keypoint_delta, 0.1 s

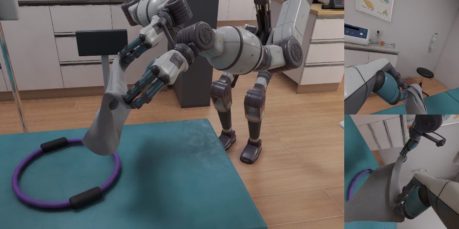R -152 332 996, -78 62 1, -14 -16 -98, 0, tips 21 43 154, 33 61 154, 6 61 155. L -96 333 671, -72 67 -20, -9 20 98, 0, tips 24 -41 154, 33 -61 155, 6 -61 154. Camera 688, 1 49 87, 100 -1 0

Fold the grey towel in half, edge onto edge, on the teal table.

R508522501504505501504505501t502524491i496486494m501492495 L509524502502503499502503499t500474491i497515493m501507497
